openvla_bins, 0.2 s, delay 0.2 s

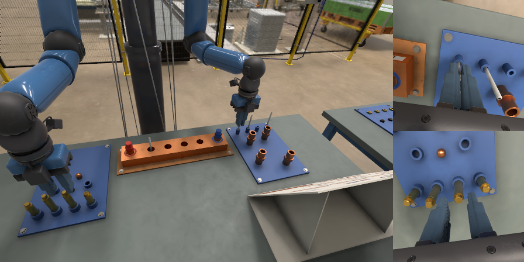R -333 139 480, -5 76 65, 96 -14 23, 28. L 176 -36 787, -5 76 65, 96 -13 23, 5. Base. Camera 539, 5 -76 -65

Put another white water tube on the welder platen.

128 128 128 128 128 128 75 127 114 115 128 128 128 0 128 128 128
